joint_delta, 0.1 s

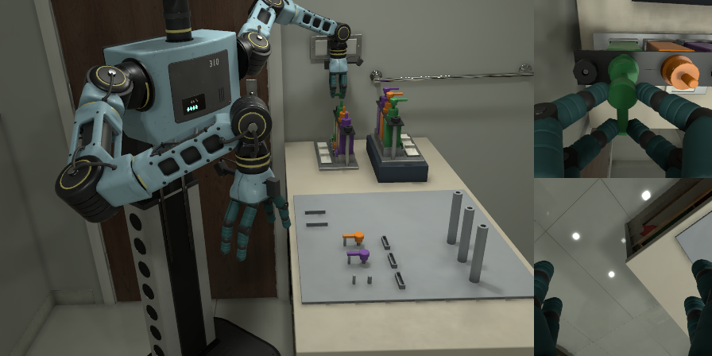R joints 55 45 -44 104 70 -114 -45, 471 -231 247, 0 0 -100, 0 100 0, 112, tips 19 -66 131, 19 66 131, -19 66 131, -19 -66 131. L joints 53 130 -93 75 123 -67 65, 58 731 223, 0 0 -100, 62 -79 0, 18, tips 19 17 130, 19 -18 130, -19 -10 131, -19 10 130. Torso joints 789. Base. Camera 980 -804 720, -58 69 -43, 78 63 -4

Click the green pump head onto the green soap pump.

R500499500500500500500500 L499501501504499502503485t500481492i500529485m500529482r500472483 B500500500
